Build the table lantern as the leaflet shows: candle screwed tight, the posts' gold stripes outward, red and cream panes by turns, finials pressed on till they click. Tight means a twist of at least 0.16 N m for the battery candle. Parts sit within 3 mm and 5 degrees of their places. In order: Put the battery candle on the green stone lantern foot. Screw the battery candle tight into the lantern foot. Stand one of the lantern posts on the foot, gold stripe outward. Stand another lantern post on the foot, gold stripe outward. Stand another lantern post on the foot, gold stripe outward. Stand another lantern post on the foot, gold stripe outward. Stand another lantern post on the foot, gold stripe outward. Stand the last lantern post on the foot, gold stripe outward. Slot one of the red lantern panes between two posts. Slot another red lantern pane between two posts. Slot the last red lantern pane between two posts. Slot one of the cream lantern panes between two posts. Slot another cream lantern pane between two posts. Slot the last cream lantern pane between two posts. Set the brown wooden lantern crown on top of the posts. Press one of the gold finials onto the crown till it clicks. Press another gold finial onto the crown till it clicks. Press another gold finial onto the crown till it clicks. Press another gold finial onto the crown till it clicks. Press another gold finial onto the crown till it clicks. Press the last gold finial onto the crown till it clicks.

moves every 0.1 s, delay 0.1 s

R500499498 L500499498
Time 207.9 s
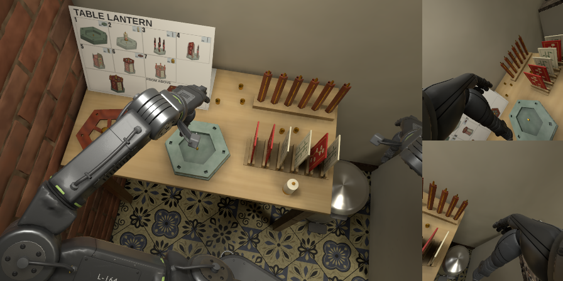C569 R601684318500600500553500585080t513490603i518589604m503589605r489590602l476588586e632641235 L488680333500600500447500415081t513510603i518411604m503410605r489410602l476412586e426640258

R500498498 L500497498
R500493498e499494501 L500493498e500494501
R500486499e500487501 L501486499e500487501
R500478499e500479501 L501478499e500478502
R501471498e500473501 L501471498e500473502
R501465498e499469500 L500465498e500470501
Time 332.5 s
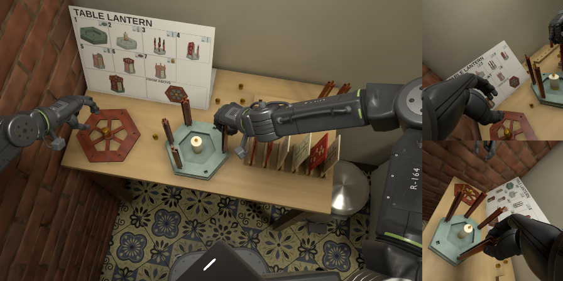C569 R507712337500600501425500566010t513528605i520549605m505553605r492534553l482533548e586625308 L421699341527596505463516409030t512482605i520440605m506439605r492466555l482467550e379635251

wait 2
R500501498
R498501498500499501500
R498502498
R498501498
R499501498500499500500
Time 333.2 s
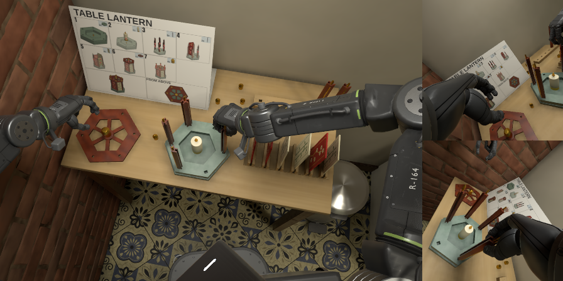C569 R507712337500600500424500566010t513528605i520549605m505553605r492534553l482533548e585626308 L421699341527596505463516409030t512482605i520440605m506439605r492466555l482467550e379635251

hold
hold
hold
hold
R503500500
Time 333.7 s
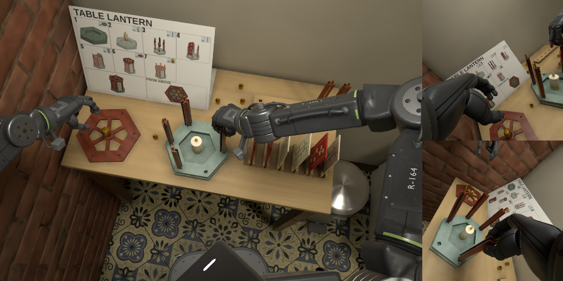C569 R506713337500600500424500565010t513528605i520549605m505553605r492534553l482533548e585626308 L421699341527596505463516409030t512482605i520440605m506439605r492466555l482467550e379635251

hold
hold
hold
R501501499
R501502499
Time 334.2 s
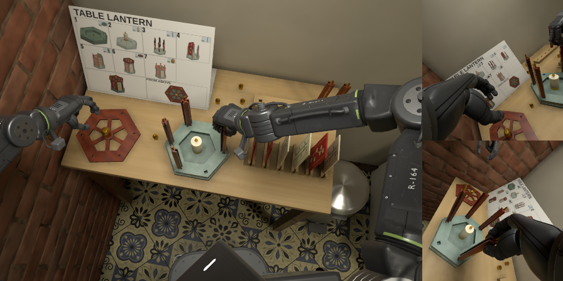C569 R507713337500600500424500565010t513528605i520549605m505553605r492534553l482533548e585626308 L421699341527596505463516409030t512482605i520440605m506439605r492466555l482467550e379635251

R501503498
R501504498
R501505498
R502507498
R502508498
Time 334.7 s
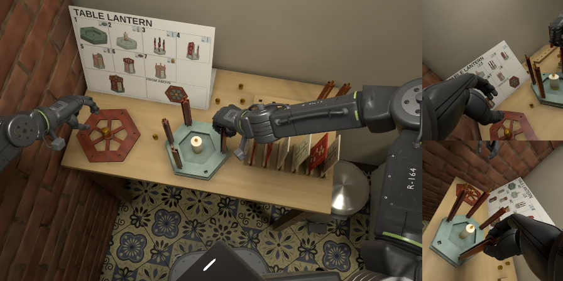C569 R507714337500600500424500565010t513528605i520549605m505553605r492534553l482533548e585628308 L421699341527596505463516409030t512482605i520440605m506439605r492466555l482467550e379635251

R503508498
R502506498
R502504499
hold
hold
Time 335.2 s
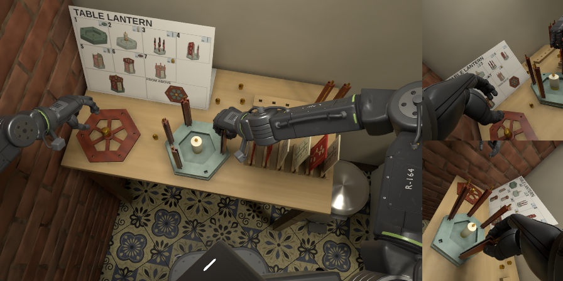C569 R507717337500600500424500565010t513528605i520549605m505553605r492534553l482533548e585630308 L421699341527596505463516409030t512482605i520440605m506439605r492466555l482467550e379635251

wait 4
R502500498
hold
hold
hold
R501500499
Rt500501500i500499500m500499500
Rt500499500i500501500m500501500
Rt500498500i500502500m500502500
Rt500498500i500502500m500503500
Rt500497500i500503500m500503500
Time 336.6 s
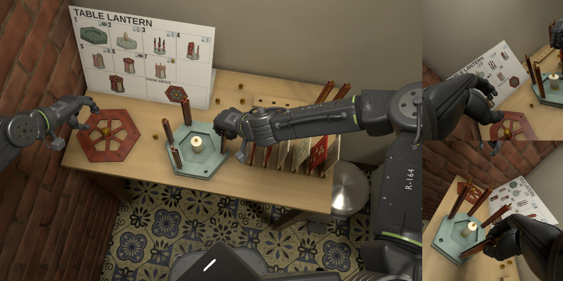C569 R507717336500600500424500565013t513527605i520551605m505554605r492534553l482533548e586630308 L421699341527596505463516409030t512482605i520440605m506439605r492466555l482467550e379635251

Rt500493500i500508500m500507500r500500501l500500501
Rt500492500i500509500m500507500r500500502
Rm500504500
Rr500500502l500500501
Rm500499500
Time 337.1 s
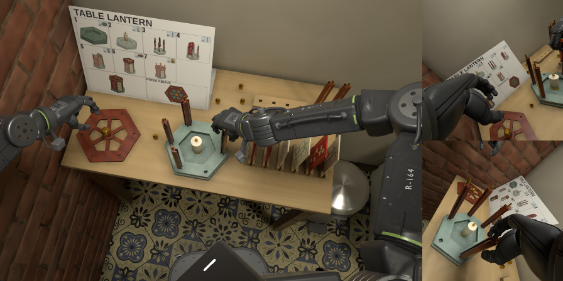C569 R507717336500600500424500565030t513518605i520560605m505561605r492534555l482533549e586630308 L421699341527596505463516409030t512482605i520440605m506439605r492466555l482467550e379635251

hold
Rl501500501
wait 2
R501493499
R501486499
R502476499500501500500
R504468500500502500500e508480496
R512465504500506500500
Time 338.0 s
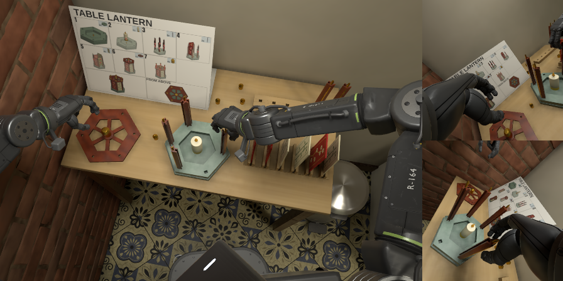C569 R507713337500600500424500565030t513518605i520560605m505561605r492534556l482533550e587626308 L421699341527596505463516409030t512482605i520440605m506439605r492466555l482467550e379635251

R522467509500512500500
R537475516500521500500
R550484522499529500500
R560491528499536500500
R566495531499540500500e530503482
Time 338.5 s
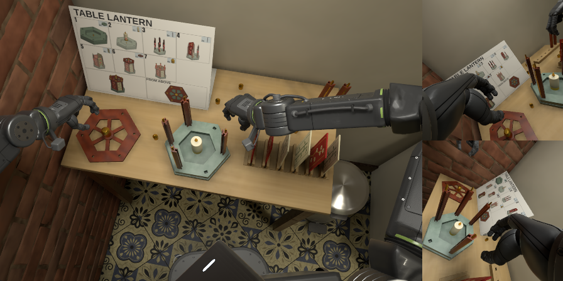C569 R518703342500600500441500581030t513518605i520560605m505561605r492534556l482533550e597623302 L421699341527596505463516409030t512482605i520440605m506439605r492466555l482467550e379634251

R569497532500542500500e526503483
R571498533500543500500e523502484
R572498533500543499500e518504487
R572498534500543499500e512503491
R572498533500543499500e509503493
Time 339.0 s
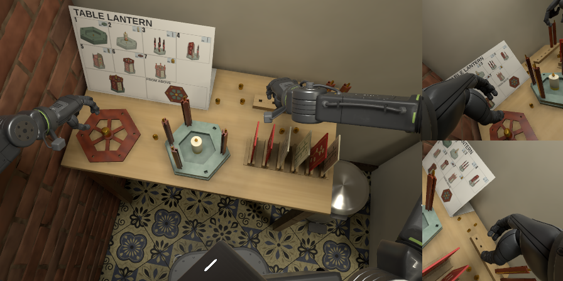C569 R545702354499600499492501600030t513518605i520560605m505561605r492534556l482533550e606624296 L421699341527596505463516409030t512482605i520440605m506439605r492466555l482467550e379634251

R571498533500543499500e505502496
R571498533500543499500e501503499
R569499532500542499500e497505503
R563502529501538499500e493505506
R553505525501532499500
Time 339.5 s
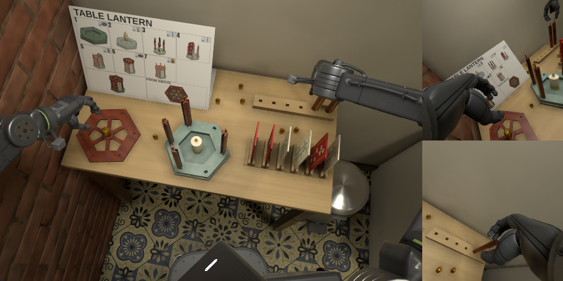C569 R572701367499600499546502589030t513518605i520560605m505561605r492534556l482533550e608625295 L421699341527596505463516409030t512482605i520440605m506439605r492466555l482467550e379634251

R539508517501523499500
R525509511501515499500
R514507505
R506504502500504499500
hold
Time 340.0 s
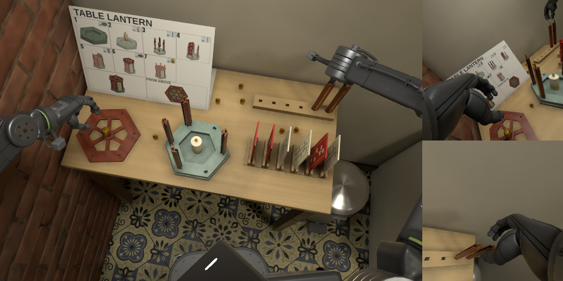C569 R584704373499600499568501574030t513518605i520560605m505561605r492534556l482533550e606628297 L421699341527596505463516409030t512482605i520440605m506439605r492466555l482467550e379635251

hold
hold
hold
hold
R501505500501500500500
R500511500
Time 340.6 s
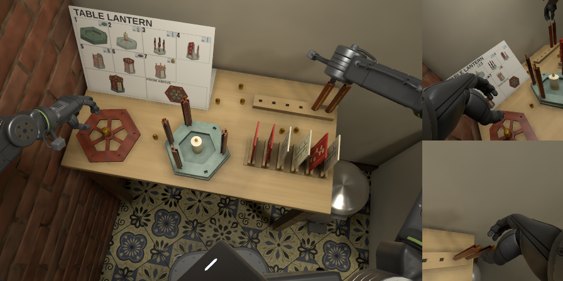C569 R584705373500600499568501573030t513518605i520560605m505561605r492534556l482533550e605628297 L421699341527596505463516409030t512482605i520440605m506439605r492466555l482467550e379635251

R500520501
R499528501
R499532501
R500532500
R500525500
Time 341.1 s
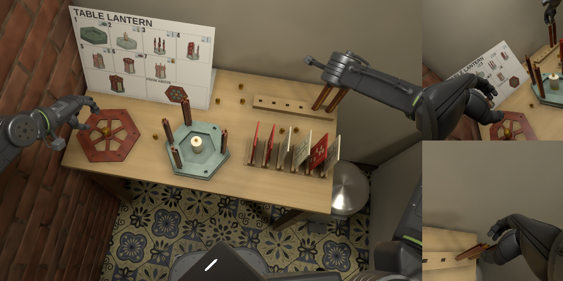C569 R584713374500600500568500573030t513518605i520560605m505561605r492534556l482533550e602633299 L421699341527596505463516409030t512482605i520440605m506439605r492466555l482467550e379635251

R500518499501501500500
R500510499
hold
hold
Rt500504500i499497500m500498500
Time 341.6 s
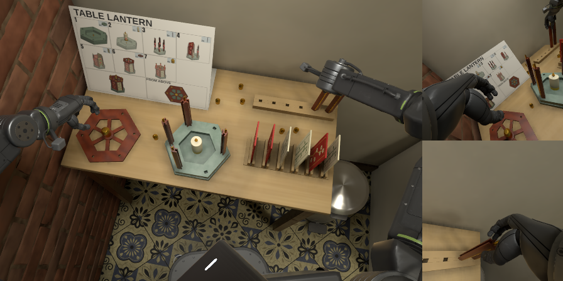C569 R584720374500600500569500572030t513518605i520560605m505561605r492534556l482533550e601636300 L421699341527596505463516409030t512482605i520440605m506439605r492466555l482467550e379635251

Rt500506500i499494500m500496500
Rt500506500m500496500
Rt500506500i500494500m500495500
Rt500505500i500494500m500495500
Rt500505500i500494500m500495500
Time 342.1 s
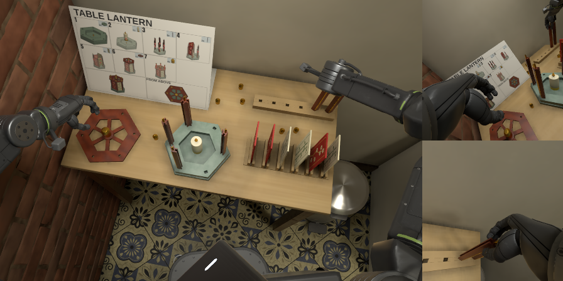C569 R584720374500600500569500572016t513525605i520553606m505555605r492534556l482533550e601636300 L421699341527596505463516409030t512482605i520440605m506439605r492466555l482467550e379635251

Rt500506500i500494500m500495500
Rt500504500i500494500m500495500
Rt500501499m500501500
Rt500506498i500498499m500499499r500500499l500500499
Rr500500498
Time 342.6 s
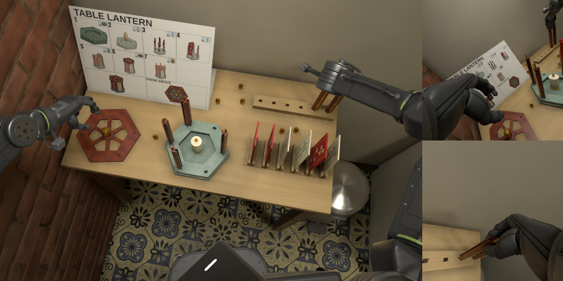C569 R584719374500600500569500572010t513527605i520547606m505552606r492534556l482533550e601636300 L421699341527596505463516409030t512482605i520440605m506439605r492466555l482467550e379635251

R501498499l500500498
R501495499r500500498e499494500
R501491498
R500487498
R500485498
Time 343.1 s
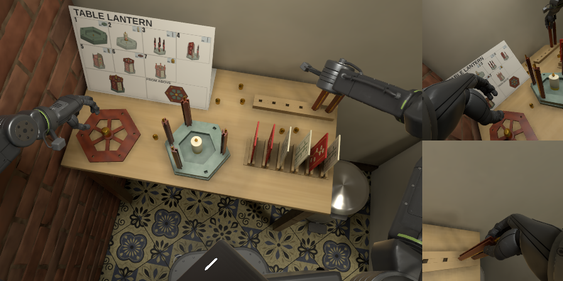C569 R584718374500600500569500572009t513528605i520548606m506552605r492534553l482533548e601634300 L421699341527596505463516409030t512482605i520440605m506439605r492466555l482467550e379634251

R501484499
R501486499
R500489499
hold
hold
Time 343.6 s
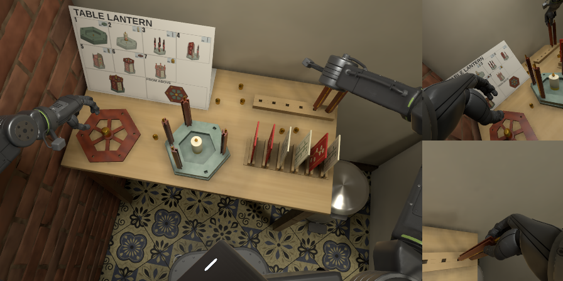C569 R584713374500600500569500572009t513528605i520548606m506552605r492534553l482533548e603632299 L421699341527596505463516409030t512482605i520440605m506439605r492466555l482467550e379634251

hold
hold
R501499499t502505499i499497499r500501499l500501499
hold
R497499498500496500500
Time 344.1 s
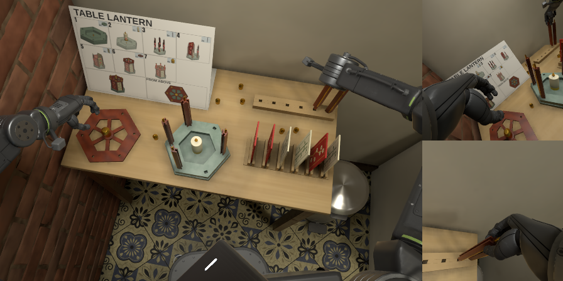C569 R584713374500600500569500572009t513528605i520548606m506552605r492534552l482533547e603632299 L421699341527596505463516409030t512482605i520440605m506439605r492466555l482467550e379634251

R489498496500489500500
R476497493500478500500
R463497490500466500500e505494497
R451496487500456500500e506494496
R442495486500448500500e505498495
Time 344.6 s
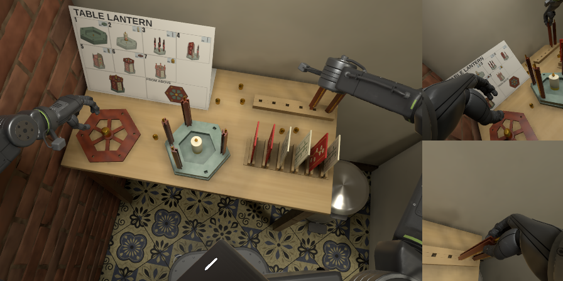C569 R577712372500600500550500587009t514528605i520549606m506552605r492535552l482534547e604631298 L421699341527596505463516409030t512482605i520440605m506439605r492466555l482467550e379634251

R436494485500443501500
R434494484500440501500
R434494484501439501500
R433494483501439501500e487498508
R433494484501439501500e481499514
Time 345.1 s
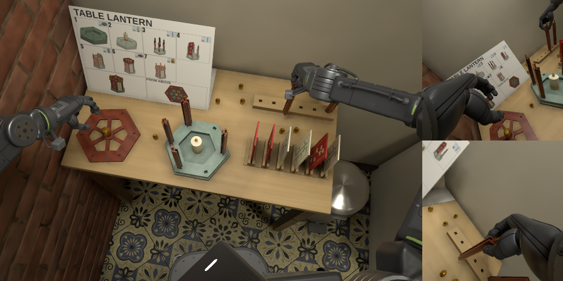C569 R552711367501600499477501597009t514528605i520549606m506552605r492535552l482534547e604629298 L421699341527596505463516409030t512482605i520440605m506439605r492466555l482467550e379634251

R433494484501439501500t500505499e476505516
R433493485501439501500
R432493485501439502500
R431493485501439502500
R431493484500438503500
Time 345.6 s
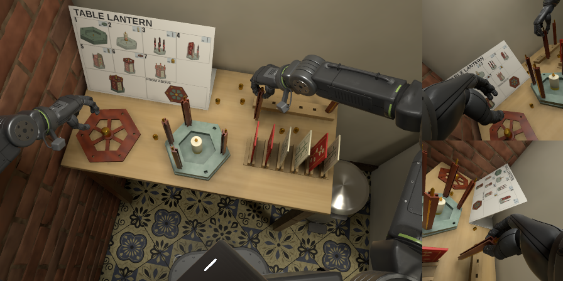C569 R527709362503600500414502552009t513528605i520549606m506552605r492535552l482534547e593635304 L421699341527596505463516409030t512482605i520440605m506439605r492466555l482467550e379634252

R434494484500441503500
R440497484499445503500e434525517
R450501486500455502500
R463506489500467502500
R477509492500479501500
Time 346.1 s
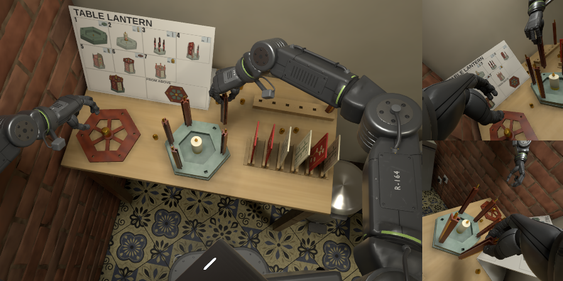C569 R504708358500600500402500482009t513528605i520548606m506552605r492535552l482534547e571645311 L421699341527596505463516409030t512482605i520440605m506439605r492466555l482467550e379634251

R489510495
R497508498
hold
R501502499
hold
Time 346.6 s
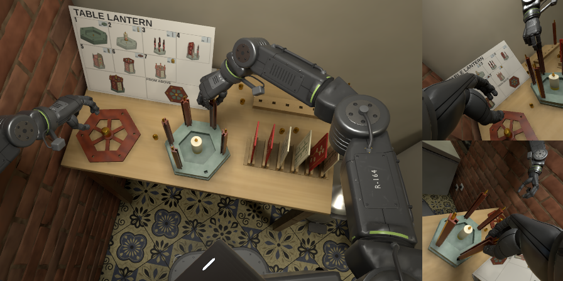C569 R499712357500600500405500469009t513528605i520548606m506552605r492535552l482534547e566648311 L421699341527596505463516409030t512482605i520440605m506439605r492466555l482467550e379634251

hold
R502500498
hold
R503501498
R503501498
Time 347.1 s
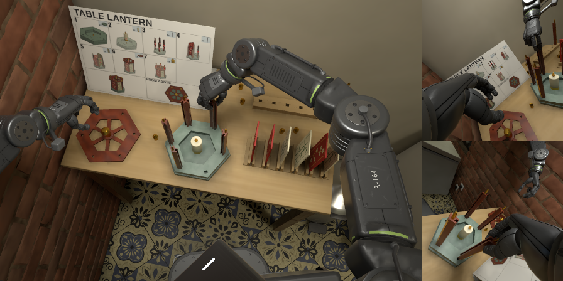C569 R499712356500600500405500469009t513528605i520548606m506552605r492535552l482534547e566648311 L421699341527596505463516409030t512482605i520440605m506439605r492466555l482467550e379634251

hold
hold
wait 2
R502500498
R502501498
R502502498
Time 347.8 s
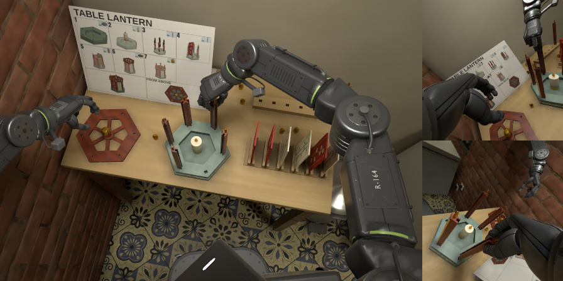C569 R500713356500600500405500469009t513528605i520548606m506552605r492535552l482534547e566648311 L421699341527596505463516409030t512482605i520440605m506439605r492466555l482467550e379634251

R501502499
R501503499
R501504499
R501505499
R502507498
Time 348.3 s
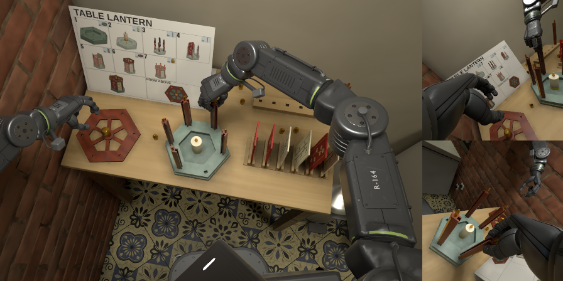C569 R500714356500600500405500469009t513528605i520548606m506552605r492535552l482534547e566649311 L421699341527596505463516409030t512482605i520440605m506439605r492466555l482467550e379634251

R502508498
R502507498
R502506499
hold
hold
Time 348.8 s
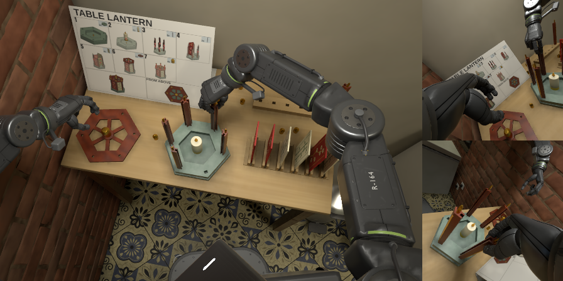C569 R500717356500600500405500469009t513528605i520548606m506552605r492535552l482534547e565651310 L421699341527596505463516409030t512482605i520440605m506439605r492466555l482467550e379634251

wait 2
Rt500502499i500499499m500499499
Rt501500500i500500501m500500501
Rt500499500i500501500m500501500
Rt500498500i500502500m500502500
Rt500498500i500502499m500503499
Rt500497500i500503500m500503500
Rt500492500i500509500m500508500r500500501l500500501
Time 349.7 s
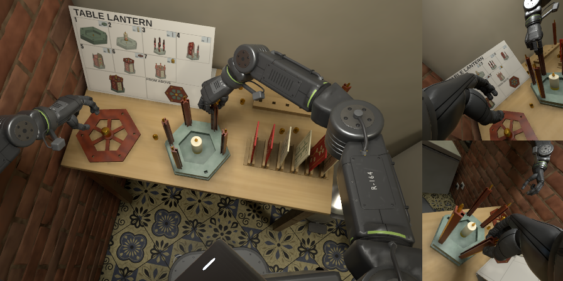C569 R500717356500600500405500469015t513525605i520551606m506555605r492535552l482534547e565651310 L421699341527596505463516409030t512482605i520440605m506439605r492466555l482467550e379634251

Rt500492499i500510500m500508500r500500502
Rm500505500
Rt499498499m499500500r500500502l500500501
Ri500501500m500499500l500500501
Rm500499500
Rr500499501
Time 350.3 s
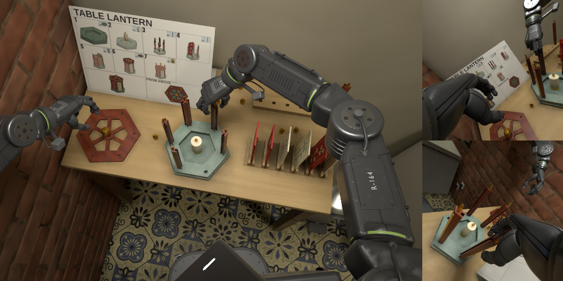C569 R500717356500600500405500469030t512518604i520561606m505561605r492534556l482534549e565651310 L421699341527596505463516409030t512482605i520440605m506439605r492466555l482467550e379634251

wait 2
R501493498l501499501
R501485498500501500500
R503473499500502500500
R507464500500504500500e516477503
R517459502500511500500
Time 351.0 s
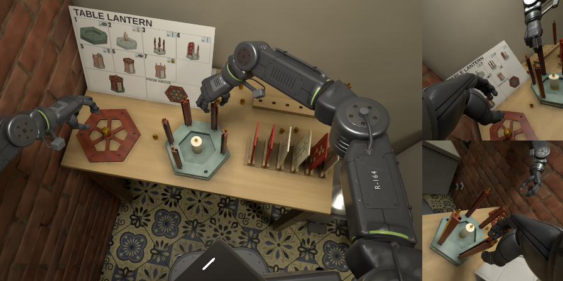C569 R500711356500600500404500471030t512518604i520561606m505561605r492533556l482533550e568647311 L421699341527596505463516409030t512482605i520440605m506439605r492466555l482467550e379634251

R530459504500519500500
R548465507500528501500
R563473509500534501500
R574483511500537501500e565481476
R580491512499537501500e560485473
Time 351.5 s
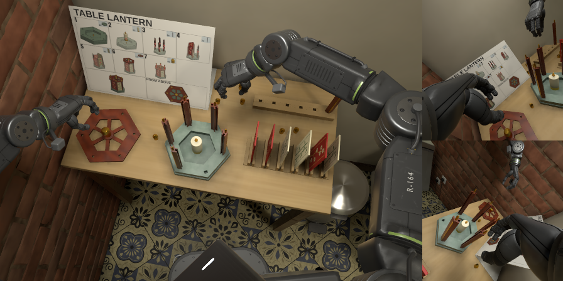C569 R518699359500600501400500505030t512518604i520561606m505561605r492533556l482533550e589637306 L421699341527596505463516409030t512482605i520440605m506439605r492466555l482467550e379634251

R583497513499537501500e555486469
R584500513499536501500e548491470
R584501513500535500500e542491470
R584502513500535500500e538493469
R585501513500535500500e532494472
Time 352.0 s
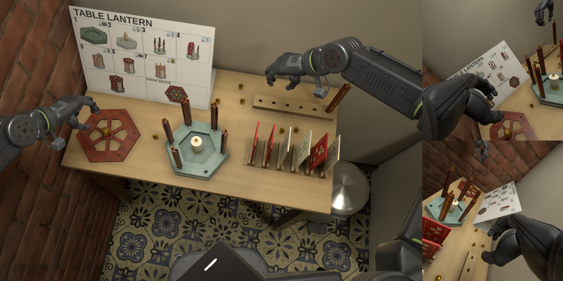C569 R550699365499600500414499551030t512518604i520561606m505561605r492533556l482533550e609633294 L421699341527596505463516409030t512482605i520440605m506439605r492466555l482467550e379634251

R585502513500535500500e528494473
R584501512500535500500
R583504511500535499500
R575506509500533499500
R565510508500529499500
